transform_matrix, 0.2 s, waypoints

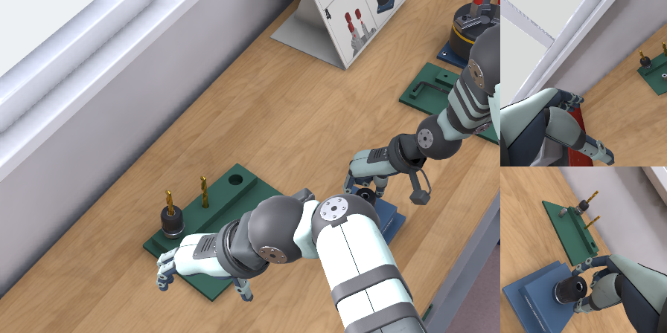R 396 -409 94, 1 0 -100, 100 0 1, 15, tips -3 19 105, 29 56 105, 6 37 58, -8 34 53. L 509 -18 347, 0 0 -100, -100 0 0, 81, tips 13 10 103, 18 -89 104, 3 -89 105, -11 -90 102. Base. Camera 258 470 1229, 23 -59 -77, -94 -35 -1
right matrix: -0.004 1.000 0.005 0.396 1.000 0.004 0.000 -0.409 0.000 0.005 -1.000 0.094; gripper: 0.015; thumb: -0.003 0.019 0.105; index: 0.029 0.056 0.105; middle: 0.006 0.037 0.058; ring: -0.008 0.034 0.053
left matrix: 0.000 -1.000 -0.002 0.509 -1.000 0.000 0.002 -0.018 -0.002 0.002 -1.000 0.347; gripper: 0.081; thumb: 0.013 0.010 0.103; index: 0.018 -0.089 0.104; middle: 0.003 -0.089 0.105; ring: -0.011 -0.090 0.102
base: 0.000 0.000 0.000

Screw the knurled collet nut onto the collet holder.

right gripper: 0.000; thumb: 0.006 0.027 0.105; index: 0.023 0.046 0.103; ring: -0.008 0.034 0.052
left matrix: 0.000 -1.000 -0.001 0.509 -1.000 0.000 0.002 -0.018 -0.002 0.001 -1.000 0.347
